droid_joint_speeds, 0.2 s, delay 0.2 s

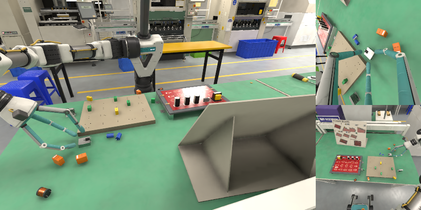R joints 122 55 -90 55 131 -101 95, 714 -400 22, -4 65 -76, 3 -76 -65, 46, tips 0 -29 199, 26 15 200, -25 15 199. Torso joints 114. Base. Camera 1186 -255 398, -81 26 -53, 30 95 0

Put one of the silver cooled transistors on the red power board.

[0.07, 0.12, -0.23, 0.35, 0.10, 0.28, 0.10, 0.74, 0.000, 0.000, 0.000, 0.000, 0.000, 0.000, 0.000, 0.000, 0.000, -0.003, 0.000, 0.000, 0.00]
